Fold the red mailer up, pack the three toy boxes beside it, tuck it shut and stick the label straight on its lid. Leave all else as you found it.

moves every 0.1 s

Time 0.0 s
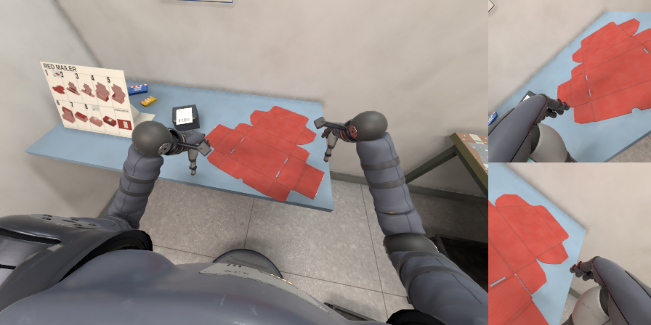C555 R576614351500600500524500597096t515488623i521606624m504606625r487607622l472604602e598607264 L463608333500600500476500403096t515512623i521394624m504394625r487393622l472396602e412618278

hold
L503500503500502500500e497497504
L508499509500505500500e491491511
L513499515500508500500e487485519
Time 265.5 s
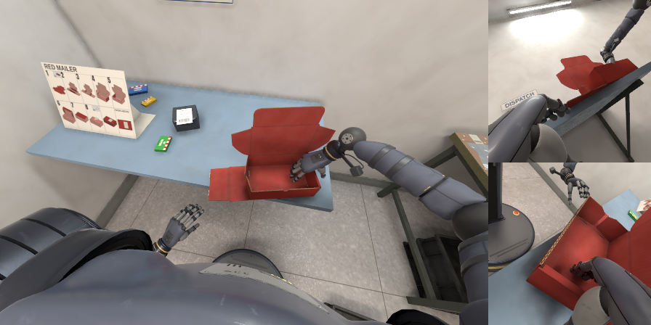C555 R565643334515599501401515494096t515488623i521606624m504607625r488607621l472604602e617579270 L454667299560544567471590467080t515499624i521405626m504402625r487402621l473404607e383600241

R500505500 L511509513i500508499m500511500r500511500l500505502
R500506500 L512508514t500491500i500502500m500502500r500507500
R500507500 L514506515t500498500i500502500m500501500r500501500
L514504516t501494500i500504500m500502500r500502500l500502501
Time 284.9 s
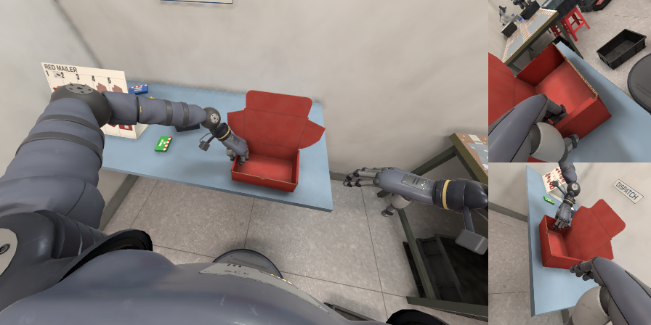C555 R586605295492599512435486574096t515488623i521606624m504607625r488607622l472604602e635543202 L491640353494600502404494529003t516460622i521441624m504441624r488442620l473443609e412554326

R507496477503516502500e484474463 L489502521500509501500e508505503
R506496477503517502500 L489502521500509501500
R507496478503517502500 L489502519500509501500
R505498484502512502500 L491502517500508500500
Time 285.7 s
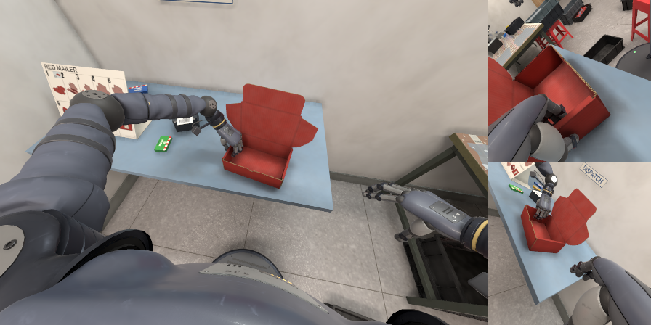C555 R589602284493598520460479589096t515488623i521606624m504607625r488607622l472604602e626529184 L485640364494600503411494545003t516460622i521441624m504442624r488442620l473443609e417558327

R500500500
hold
L500500501500500500500
hold
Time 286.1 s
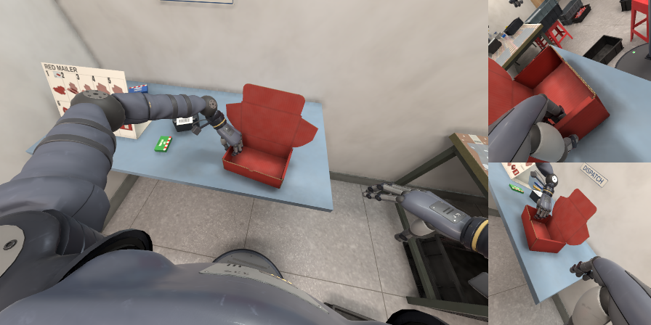C555 R589602284493598520459479589096t515488623i521606624m504607625r488607622l472604602e626529184 L485640365494600503411494546003t515460622i518441624m504442624r488442620l473443609e417558327

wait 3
Lt501484493i502511496m500505498r500501500
Lt500498500i500501500m500501500r500501500
Lt500501500i499499500m500499500r500499500l500498500
Lt500502500i499497500m500497500r500497500l500497500
Lt500503499i499496500m500496500r500495500l500495500
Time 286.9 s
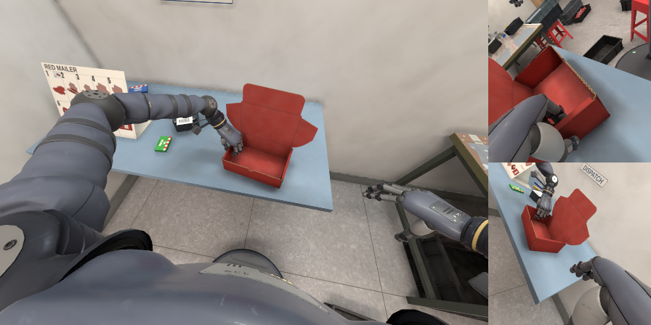C555 R589602284493598520459479589096t515488623i521606624m504607625r488607622l472604602e626529184 L485640365494600503411494546008t515462623i518439624m504440624r488441620l473441609e417558327

L500501500t500509500i500492500m500492500r500492500l499490500
Lt500520501i501483501m500484501r500486501l500483500
Lt500525502i501479501m500479501r500481501l500481501
Li502484501r500486501l500485500
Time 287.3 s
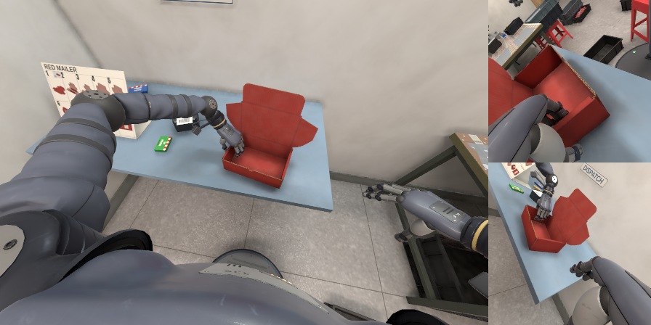C555 R589602284493598520459479589096t515488623i521606624m504607625r488607622l472604602e626529184 L485641365494600503411494546041t515480624i519423625m504424625r488427621l473424610e417558327

Li502493500r500489500l500492500
Lt500504500r500494500l500494499
hold
hold
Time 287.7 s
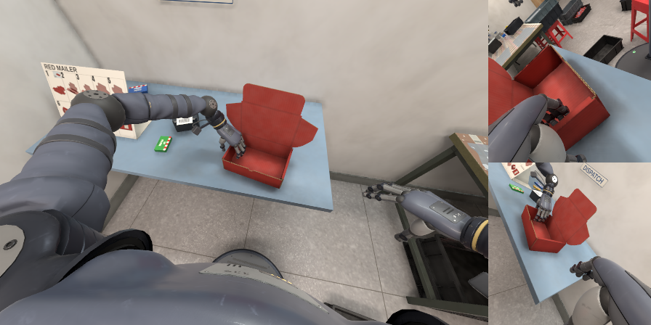C555 R589602284493598520459479589096t515488623i521606624m504607625r488607622l472604602e626529184 L485641365494600503411494546059t515490625i521416625m504416625r488415621l473414609e417558327

hold
L500496500
L500489500
L500479500
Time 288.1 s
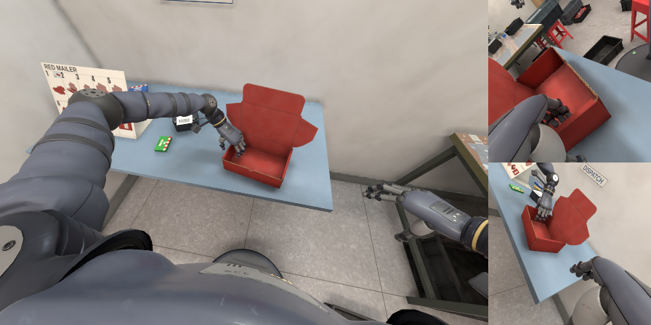C555 R589602284493598520459479589096t515488623i521606624m504607625r488607622l472604602e626529184 L485637364494600503411494546059t515490625i521416625m504416625r488415621l473414609e417557327

L499470499
L499464500e492479498
L500464500
L500467500500497500500
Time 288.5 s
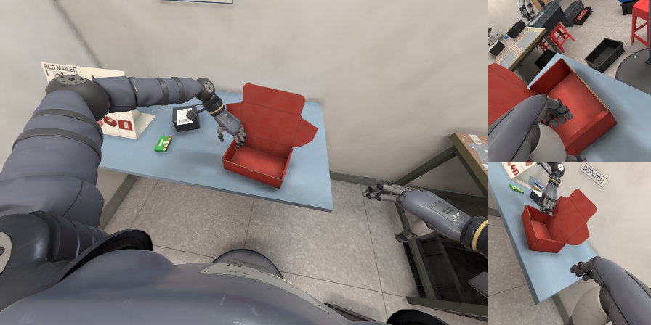C555 R589602284493598520459479589096t515488623i521606624m504607625r488607622l472604602e626529184 L485623365494600503411493545059t515490625i521416625m504416625r488415621l473414609e413549327

L497473500500493500500
L492478498500489499500
L486481496499485498500
L480482494499483498500e471486482
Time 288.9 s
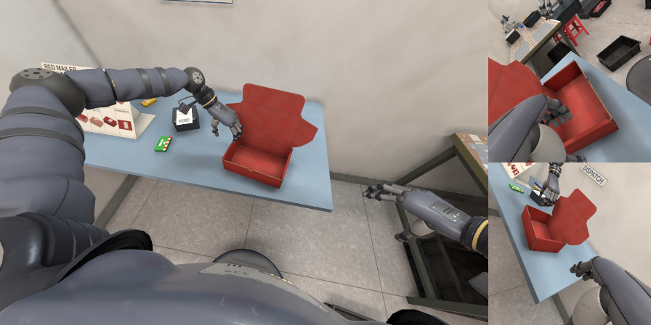C555 R589602284493598520459479589096t515488623i521606624m504607625r488607622l472604602e626529184 L480613363495600502404495528059t515490625i521416625m504416625r488415621l473414609e406545323

L476484492500483498500
L474486490500483498500
L473487491499483498500
L473489492499483498500
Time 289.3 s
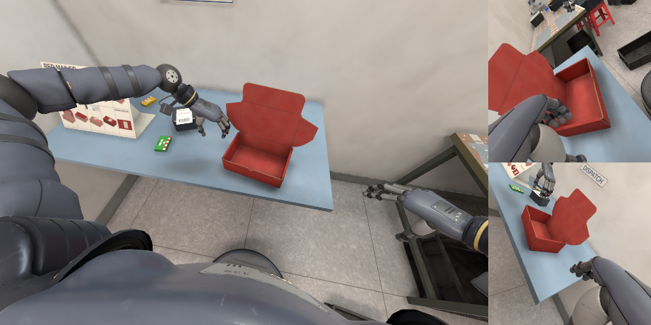C555 R589602284493598520459479589096t515488623i521606624m504607625r488607622l472604602e626529184 L469607360498600501400498503059t515490625i521416625m504416625r488415621l473414609e392540312

L476492493499483498500
L479493493500483499500
L482493493500483500500
L484494492500483500500
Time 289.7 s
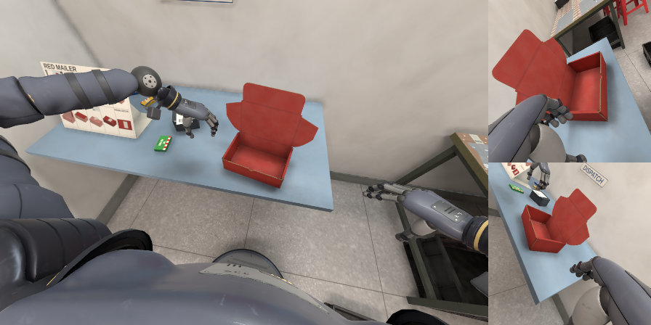C555 R589602284493598520459479589096t515488623i521606624m504607625r488607622l472604602e626529184 L461604356499600500403500478059t515490625i521416625m504416625r488415621l473414609e382540301

L485494492500483500500e484498478
L485494493500483500500
L486495494500483500500
L485496494500483500500
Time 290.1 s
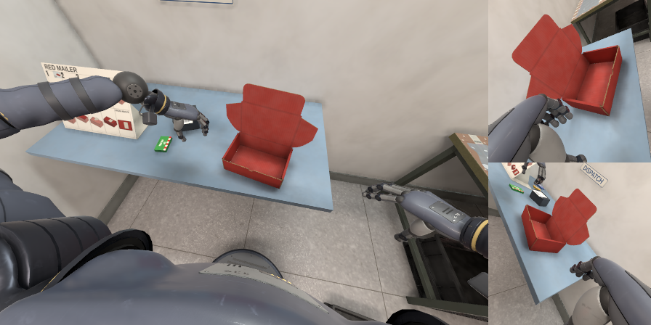C555 R589603284493598520459479589096t515488623i521606624m504607625r488607622l472604602e626529184 L454602353500600500411500454059t515490625i521416625m504416625r488415621l473414609e375541292

L485495494500483500500
L485495494500482500500
L486496493500482500500
L488496493500483500500
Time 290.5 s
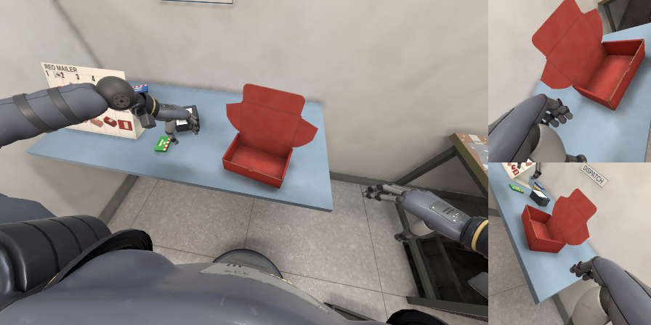C555 R589603284493598520459479589096t515488623i521606624m504607625r488607622l472604602e626529184 L448600351500600501427500432059t515490625i521416625m504416625r488415621l473414609e371545283

L489497494500483500500
L490498495500483500500
L491498495500484500500
L493499495500487500500
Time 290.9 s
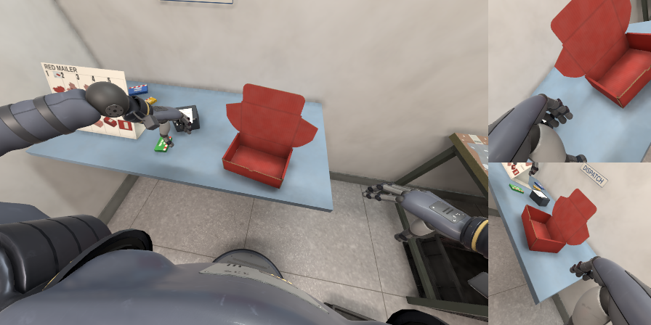C555 R589603284493598520459479589096t515488623i521606624m504607625r488607622l472604602e626529184 L444599348500600501445501417059t515490625i521416625m504416625r488415621l473414609e368547277

L495500496499490500500
L497500497499493500500
hold
L500500499500499501500
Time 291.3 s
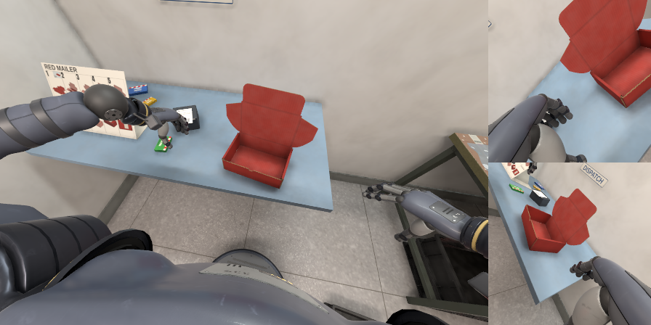C555 R589603284493598520459479589096t515488623i521606624m504607625r488607622l472604602e626529184 L443599347500600500452500412059t515490625i521416625m504416625r488415621l473414609e368548276

L500500500
hold
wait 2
L500500499
hold
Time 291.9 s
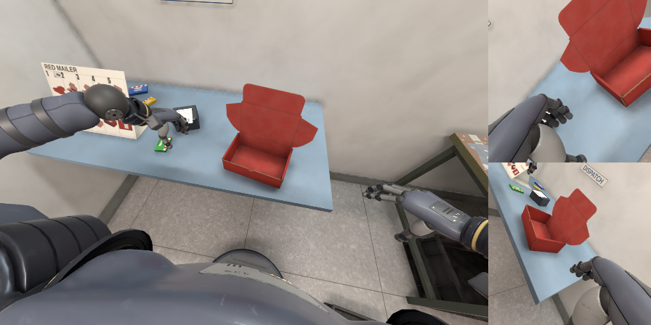C555 R589603284493598520459479589096t515488623i521606624m504607625r488607622l472604602e626529184 L443599347499600500452500412059t515490625i521416625m504416625r488415621l473414609e368548276

L500500499
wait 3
R500497500 L500497500
R500492500e500492500 L500491500e500492499
R500485500e500484500 L500484500e500484499
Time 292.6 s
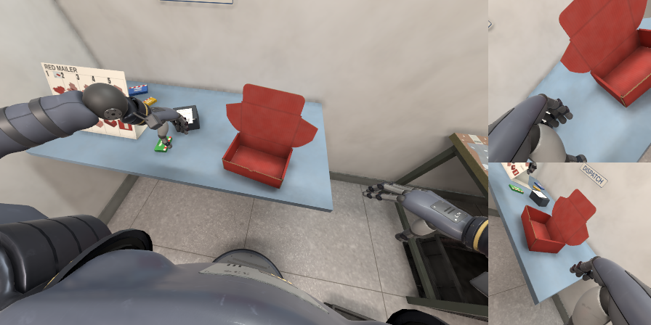C555 R589602284493598520459479589096t515488623i521606624m504607625r488607622l472604602e626529184 L443599347499600500452500412059t515490625i521416625m504416625r488415621l473414609e368548276

R500479500e500479500 L500479500e500479500
R500475499e499478498 L500475500e500479500
R500475500e498478498 L500475500e500479500
R500478500e499480499 L500478499e500480499
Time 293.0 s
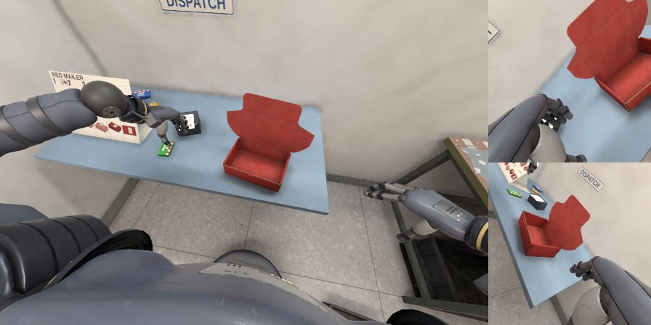C555 R589601284493598520459479589096t515488623i521606624m504607625r488607622l472604602e625529183 L443597347499600500452500412059t515490625i521416625m504416625r488415621l473414609e368548276

R500480500e500480500 L500480500e500480499
R500479500e500480500 L500480500e500479500
R500479500e500479500 L500479500e500479500
R500480500e500479501 L500480500e500479500
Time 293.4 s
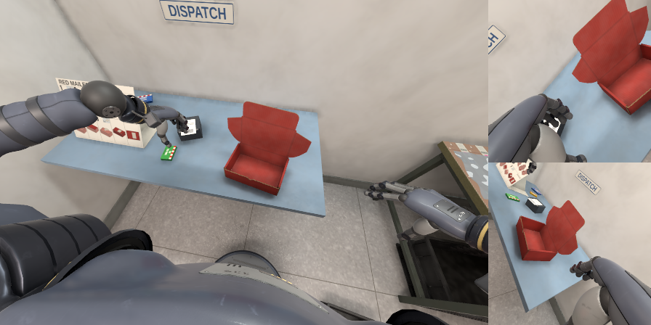C555 R589601284493598520459479589096t515488623i521606624m504607625r488607622l472604602e625529183 L443597347499600500452500412059t515490625i521416625m504416625r488415621l473414609e368548276

R500481500e500479500 L500480500e500479500
R500480500e500480500 L500480500e500479500
R500479500e500479500 L500479500e500479500
R500479500e500479500 L500479500e500479500
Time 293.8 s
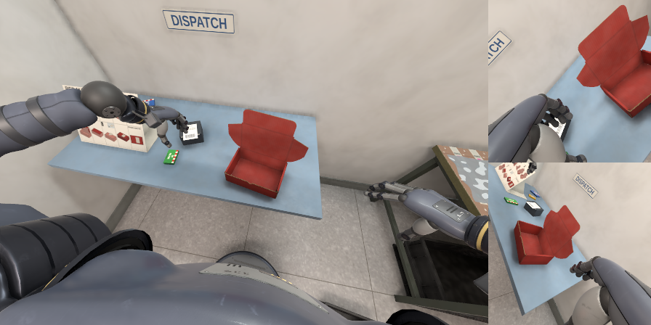C555 R589601284493598520459479589096t515488623i521606624m504607625r488607622l472604602e625529183 L443597347499600500452500412059t515490625i521416625m504416625r488415621l473414609e368548276

R500479500e500479500 L500479500e500479500
R500479500e500479500 L500480500e500479500
R500481500e501479501 L500481500e500479500
R500486500e502481503 L500486500e500480500
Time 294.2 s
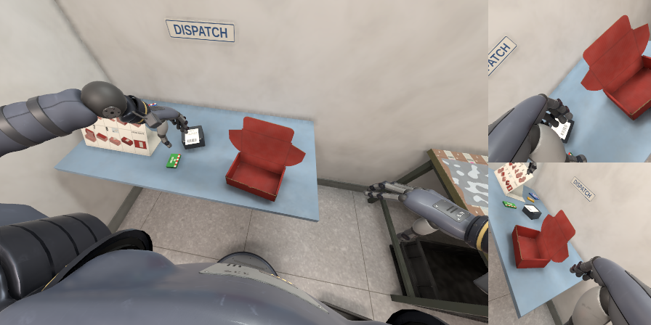C555 R589601284493598520459479589096t515488623i521606624m504607625r488607622l472604602e625529184 L443598347499600500452500412059t515490625i521416625m504416625r488415621l473414609e368548276

R500493500 L500492500
hold
hold
hold
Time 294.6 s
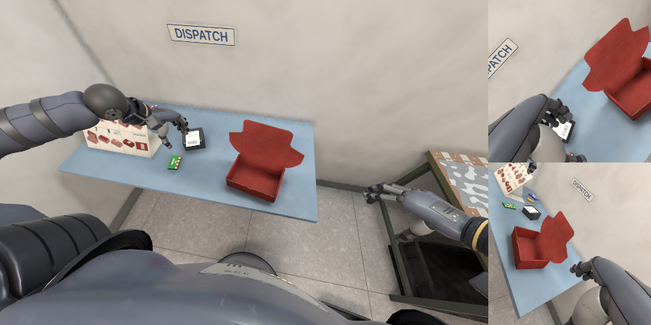C555 R589602284493598520459479589096t515488623i521606624m504607625r488607622l472604602e626529184 L443599347499600500452500412059t515490625i521416625m504416625r488415621l473414609e368548276

hold
hold
B500500505
B500500513
B500500523
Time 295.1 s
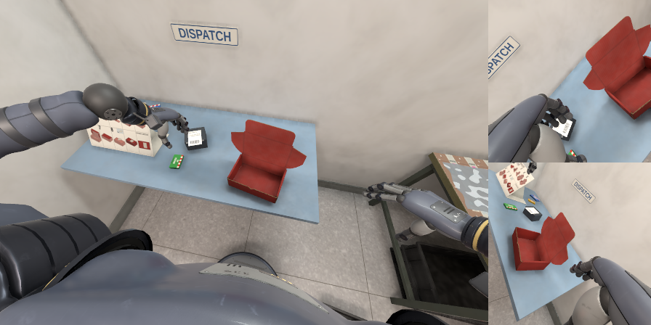C555 R589602284493598520459479589096t515488623i521606624m504607625r488607622l472604602e625529183 L443599347499600500452500412059t515490625i521416625m504416625r488415621l473414609e368548277

R499499500 L499500500 B500500531
B500500540
B500500548
R499500501 L499500499 B500500556
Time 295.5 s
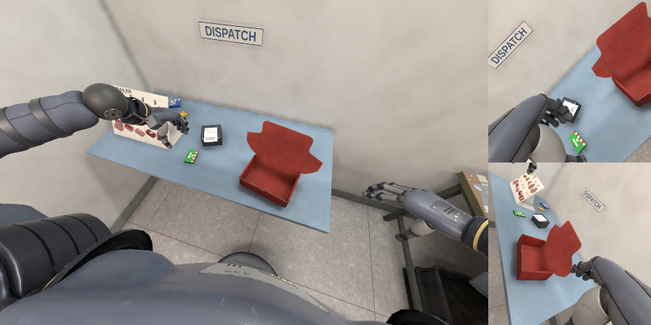C555 R589602284493598520459479589096t515488623i521606624m504607625r488607622l472604602e625529181 L443599347499600500452500412059t515490625i521416625m504416625r488415621l473414609e369548278

B500500562
B500500568
L499500500 B500500572
B500500577
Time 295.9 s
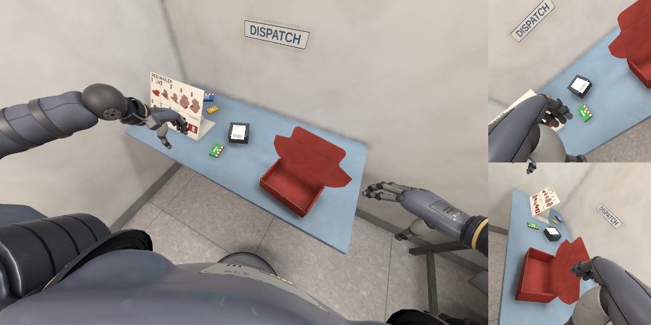C555 R589602284493598520459479589096t515488623i521606624m504607625r488607622l472604602e625529181 L443599347499600500452500412059t515490625i521416625m504416625r488415621l473414609e369548279

B500500580
B500500582
B500500583
B500500584
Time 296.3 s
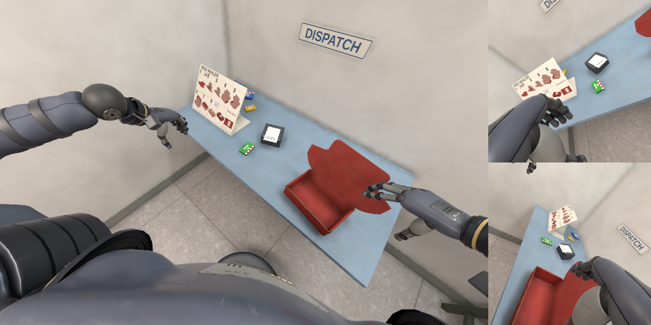C555 R589602284493598519459479589096t515488623i521606624m504607625r488607622l472604602e625529180 L443599347499600500452500412059t515490625i521416625m504416625r488415621l473414609e370548279

B500500583
B500500580
B500500577
B501500573
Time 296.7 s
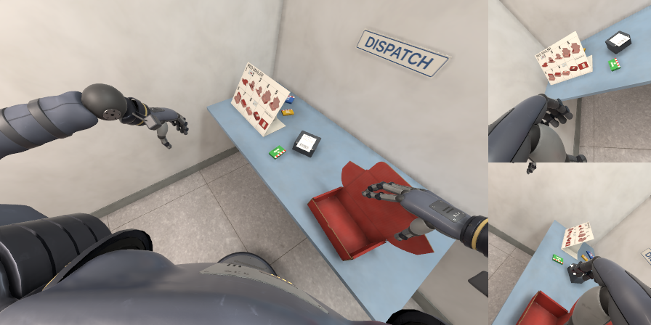C555 R589602284493598519459479589096t515488623i521606624m504607625r488607622l472604602e625529181 L443599347500600500452500412059t515490625i521416625m504416625r488415621l473414609e369548279

B501500568
B500500562
B500500556
B500500548
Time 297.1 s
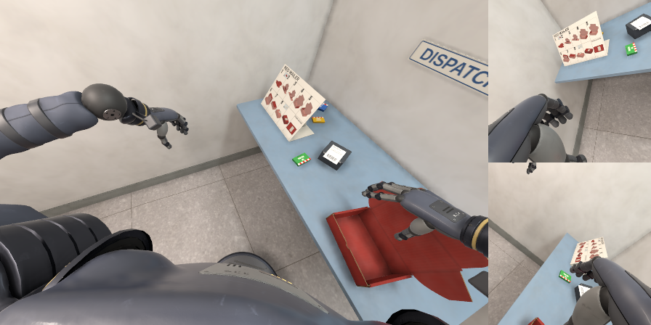C555 R589602284493598519459479589096t515488623i521606624m504607625r488607622l472604602e625529182 L443599347500600500452500412059t515490625i521416625m504416625r488415621l473414609e369548278

B500500540
L501499500 B500500531
R501500499 B500500522
B500500513
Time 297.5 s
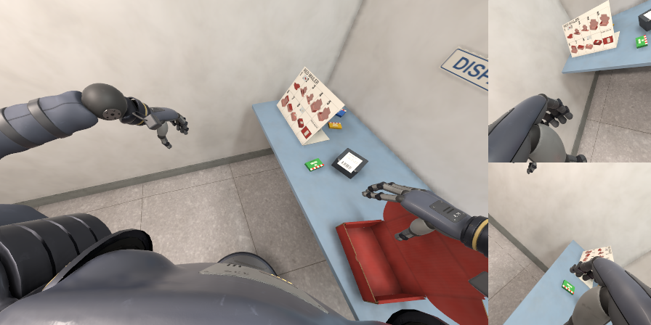C555 R589602284493598519459479589096t515488623i521606624m504607625r488607622l472604602e626529183 L443599347500600500452500412059t515490625i521416625m504416625r488415621l473414609e368548276

R501500499 L502500500
B505500501
B512500499
B520500500
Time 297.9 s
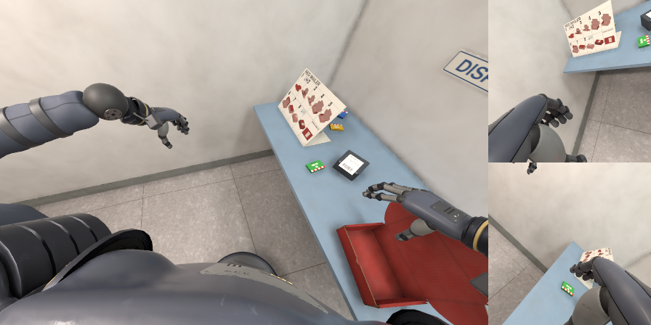C555 R589602284493598520459479589096t515488623i521606624m504607625r488607622l472604602e626529184 L443598347499600501452500412059t515490625i521416625m504416625r488415621l473414609e368548276

B527500500
B534500500
B541500500
B547500501
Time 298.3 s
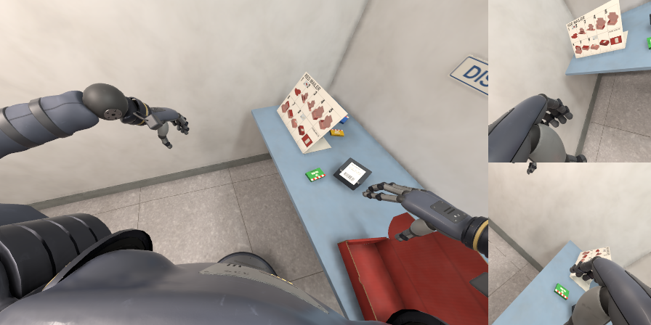C555 R589602284493598520459479589096t515488623i521606624m504607625r488607622l472604602e625529182 L443598347499600500452500412059t515490625i521416625m504416625r488415621l473414609e368548274

B553500501
B558500500
B562500500
B565500500
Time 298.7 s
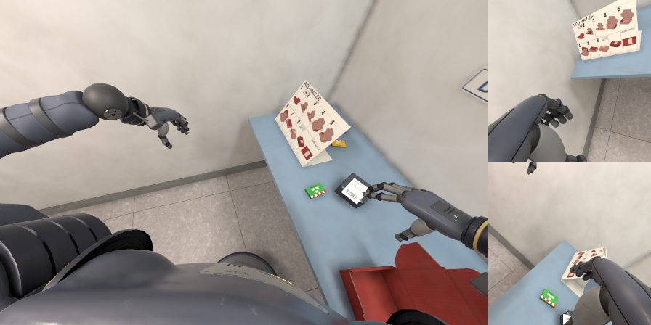C555 R589602284493598520459479589096t515488623i521606624m504607625r488607622l472604602e625529181 L443599347499600500452500412059t515490625i521416625m504416625r488415621l473414609e367548273

B569500500
B571500500
B573500500
B573500500
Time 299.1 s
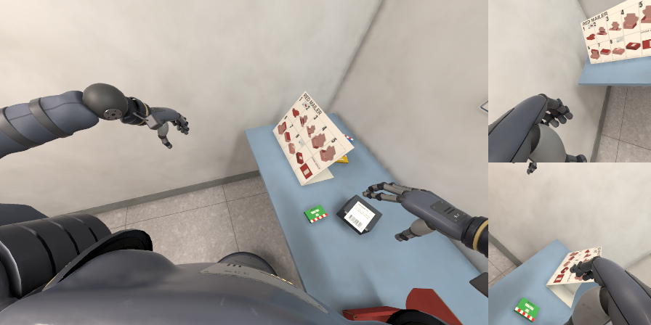C555 R589602284493598520459479589096t515488623i521606624m504607625r488607622l472604602e625529180 L443599347499600500452500412059t515490625i521416625m504416625r488415621l473414609e367548272

B573500500
B572500500
B571500500
B568500500
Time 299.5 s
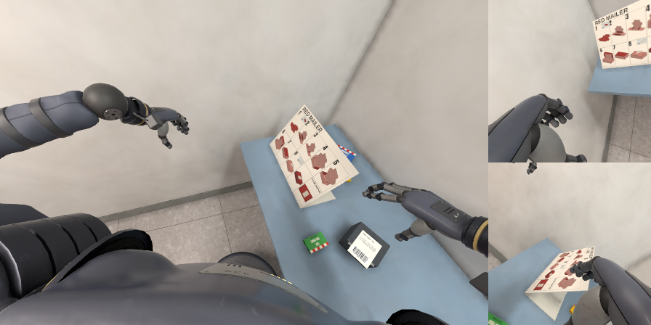C555 R589602284493598520459479589096t515488623i521606624m504607625r488607622l472604602e625529180 L443599347499600500452500412059t515490625i521416625m504416625r488415621l473414609e367548272

B564500500
B560500500
B555500500
B550500500
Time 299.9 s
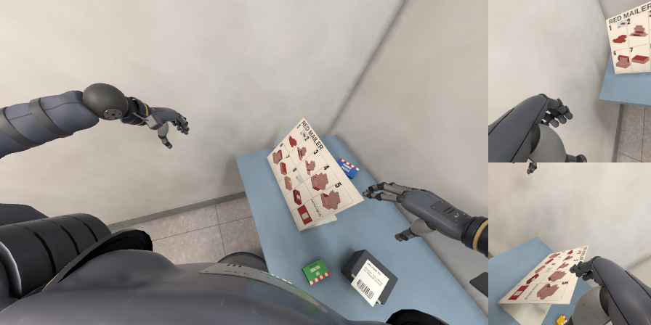C555 R589602284493598519459479589096t515488623i521606624m504607625r488607622l472604602e625529181 L443599347499600500452500412059t515490625i521416625m504416625r488415621l473414609e367548273

B544500500
B538500500
B531500500
B524500500
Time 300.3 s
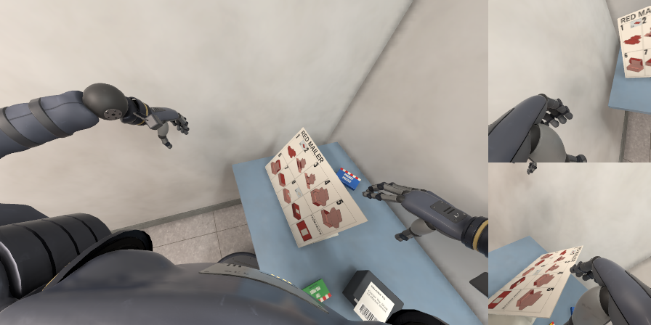C555 R589602284493598519459479589096t515488623i521606624m504607625r488607622l472604602e625529182 L443599347499600500452500412059t515490625i521416625m504416625r488415621l473414609e367548274

B516500500
B509500500
B503500498
B500500494
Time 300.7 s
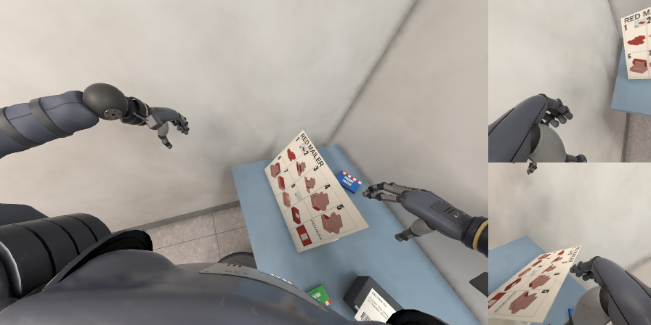C555 R589602284493598519459479589096t515488623i521606624m504607625r488607622l472604602e626529184 L443599347499600500452500412059t515490625i521416625m504416625r488415621l473414609e368548275

B499500488
B500500481
B500500474
B500500468
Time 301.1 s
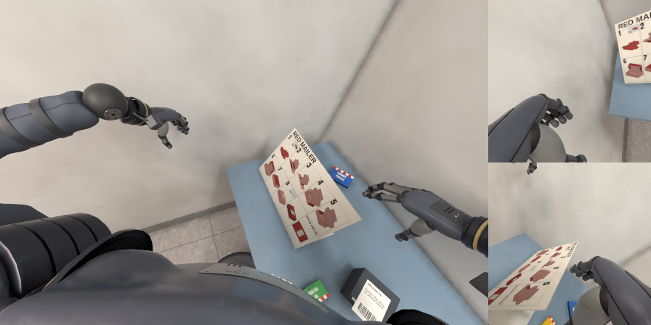C555 R589602284493598520459479589096t515488623i521606624m504607625r488607622l472604602e626529185 L443599347499600500452500412059t515490625i521416625m504416625r488415621l473414609e367548274

R501500499 L501500501 B500500462
B500500456
B500500451
B500500446
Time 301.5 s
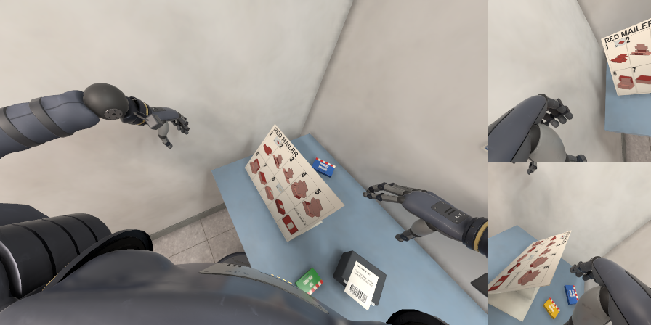C555 R589602284493598520459479589096t515488623i521606624m504607625r488607622l472604602e626529186 L443599347499600500452500412059t515490625i521416625m504416625r488415621l473414609e367548274

R500500500500501500500 L501500500 B500500441
B500500436
B500500432
B500500428
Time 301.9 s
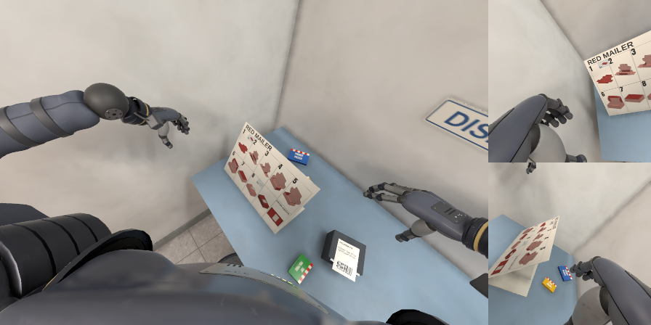C555 R589602284493598520460479589096t515488623i521606624m504607625r488607622l472604602e626529187 L443599347499600500452500412059t515490625i521416625m504416625r488415621l473414609e367548273

B500500425
B500500422
R501500500 B500500419
B500500417
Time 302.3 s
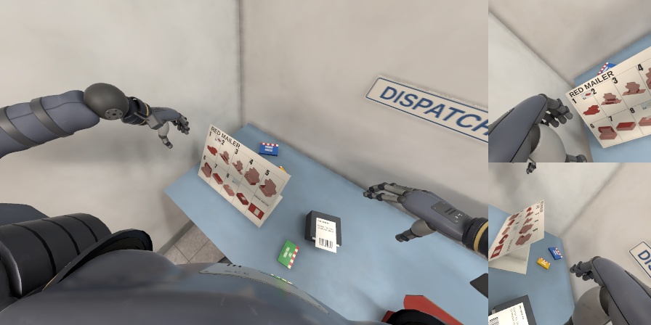C555 R590602284493598520460479589096t515488623i521606624m504607625r488607622l472604602e626529187 L443599347499600500452500412059t515490625i521416625m504416625r488415621l473414609e366548272

L501500500 B500500415
B500500414
L500500500500501500500 B500500413
B500500413
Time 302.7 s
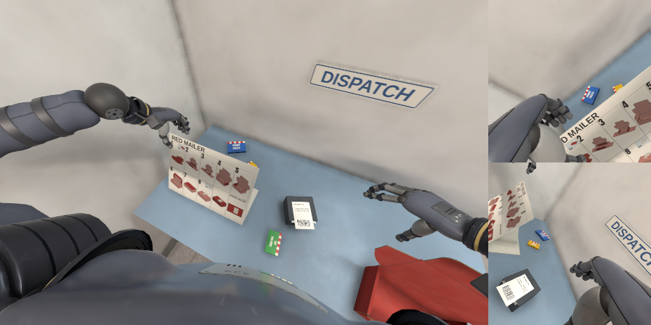C555 R590602284493598520460479589096t515488623i521606624m504607625r488607622l472604602e626529188 L444599347499600500451500413059t515490625i521416625m504416625r488415621l473414609e366548272

B500500413
B500500414
B500500415
B500499417
